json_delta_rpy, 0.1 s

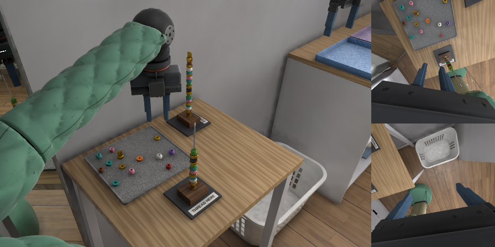R 595 -440 363, 0 0 -100, 0 -100 0, 110. L 647 201 268, -1 0 -100, -48 -88 0, 30. Base. Camera 106 528 712, 64 -49 -60, -60 -80 1

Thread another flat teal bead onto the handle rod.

{"left": {"position": {"x": 12.3, "y": 10.3, "z": -13.2}, "rotation": {"roll": -0.2, "pitch": 0.2, "yaw": -4.3}}}
